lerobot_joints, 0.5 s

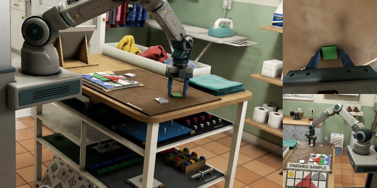R joints 54 56 34 88 -38 48 -58, 549 -314 29, 1 0 -100, 79 -61 1, 57. Torso joints 529. Base. Camera -800 -1265 523, 72 62 -30, 67 -74 8
{"j1.pos": 54.4, "j2.pos": 56.3, "j3.pos": 33.7, "j4.pos": 87.5, "j5.pos": -38.5, "j6.pos": 47.7, "j7.pos": -58.3, "grip.pos": 52, "t1.pos": 529.0, "forward.pos": 0.0, "left.pos": 0.0, "turn_left.pos": 0.0}

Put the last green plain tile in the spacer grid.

{"j1.pos": 54.5, "j2.pos": 55.3, "j3.pos": 34.2, "j4.pos": 87.8, "j5.pos": -37.9, "j6.pos": 49.0, "j7.pos": -58.9, "grip.pos": 33, "t1.pos": 529.0, "forward.pos": 0.0, "left.pos": 0.0, "turn_left.pos": 0.0}
